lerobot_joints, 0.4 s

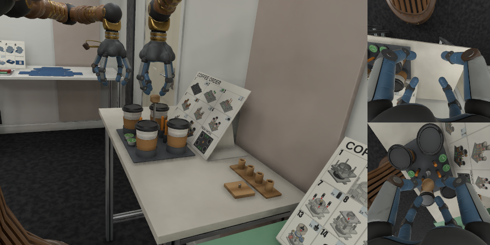R joints 27 106 -100 116 100 -74 157, 559 -6 227, 1 0 -100, 33 -94 0, 56, tips 0 -38 179, 38 0 179, 0 38 179, -38 0 179. L joints 69 87 -90 143 88 -92 35, 440 261 208, 0 0 -100, -78 62 0, 93, tips 0 56 179, 56 0 178, 0 -56 179, -56 0 178. Torso joints 405. Base. Camera 222 -972 453, 41 85 -33, 91 -41 9
{"right_j1.pos": 27.4, "right_j2.pos": 106.2, "right_j3.pos": -100.4, "right_j4.pos": 116.3, "right_j5.pos": 99.6, "right_j6.pos": -73.6, "right_j7.pos": 157.0, "right_grip.pos": 28, "right_thumb_x.pos": 0.0, "right_thumb_y.pos": -37.5, "right_thumb_z.pos": 178.9, "right_index_x.pos": 37.6, "right_index_y.pos": 0.0, "right_index_z.pos": 178.8, "right_middle_x.pos": 0.0, "right_middle_y.pos": 37.6, "right_middle_z.pos": 178.7, "right_ring_x.pos": -37.6, "right_ring_y.pos": 0.5, "right_ring_z.pos": 178.8, "left_j1.pos": 69.2, "left_j2.pos": 86.6, "left_j3.pos": -90.2, "left_j4.pos": 142.7, "left_j5.pos": 87.7, "left_j6.pos": -92.4, "left_j7.pos": 35.1, "left_grip.pos": 47, "left_thumb_x.pos": 0.0, "left_thumb_y.pos": 55.9, "left_thumb_z.pos": 178.8, "left_index_x.pos": 55.8, "left_index_y.pos": 0.0, "left_index_z.pos": 178.4, "left_middle_x.pos": 0.2, "left_middle_y.pos": -56.4, "left_middle_z.pos": 178.7, "left_ring_x.pos": -55.9, "left_ring_y.pos": 0.1, "left_ring_z.pos": 178.5, "t1.pos": 404.9, "forward.pos": 0.0, "left.pos": 0.0, "turn_left.pos": 0.0}

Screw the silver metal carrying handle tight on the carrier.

{"right_j1.pos": 38.0, "right_j2.pos": 107.8, "right_j3.pos": -97.9, "right_j4.pos": 119.6, "right_j5.pos": 101.6, "right_j6.pos": -74.5, "right_j7.pos": 149.8, "right_grip.pos": 29, "right_thumb_x.pos": 0.0, "right_thumb_y.pos": -37.6, "right_thumb_z.pos": 178.9, "right_index_x.pos": 37.6, "right_index_y.pos": 0.2, "right_index_z.pos": 178.7, "right_middle_x.pos": -0.1, "right_middle_y.pos": 37.8, "right_middle_z.pos": 178.7, "right_ring_x.pos": -37.7, "right_ring_y.pos": 0.4, "right_ring_z.pos": 178.7, "left_j1.pos": 69.1, "left_j2.pos": 86.6, "left_j3.pos": -90.2, "left_j4.pos": 142.6, "left_j5.pos": 87.6, "left_j6.pos": -92.4, "left_j7.pos": 35.1, "left_grip.pos": 47, "left_thumb_x.pos": 0.0, "left_thumb_y.pos": 56.7, "left_thumb_z.pos": 179.0, "left_index_x.pos": 55.7, "left_index_y.pos": -0.1, "left_index_z.pos": 178.2, "left_middle_x.pos": 0.1, "left_middle_y.pos": -56.6, "left_middle_z.pos": 178.5, "left_ring_x.pos": -56.0, "left_ring_y.pos": 0.1, "left_ring_z.pos": 178.4, "t1.pos": 405.1, "forward.pos": -0.1, "left.pos": 0.0, "turn_left.pos": 0.0}
